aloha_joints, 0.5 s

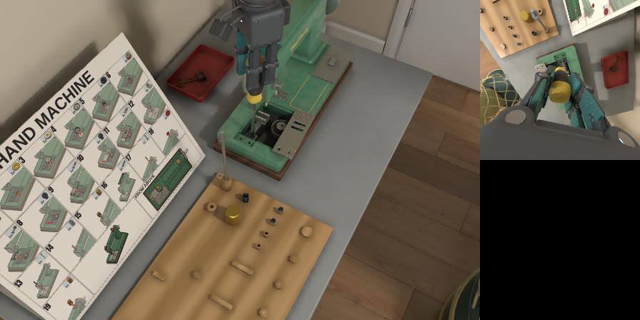R joints 120 12 57 69 127 78 5, 887 13 228, 0 0 -100, 64 -77 0, 27. Torso joints 527. Base. Camera 727 605 840, 17 -54 -82, -96 -29 -1
[2.087, 0.211, 0.988, 1.208, 2.217, 1.369, 0.080, 0.24, 0.527, 0.000, 0.000, 0.000]

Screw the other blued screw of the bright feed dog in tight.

[2.085, 0.215, 1.004, 1.201, 2.213, 1.388, 0.008, 0.00, 0.527, 0.000, 0.000, 0.000]
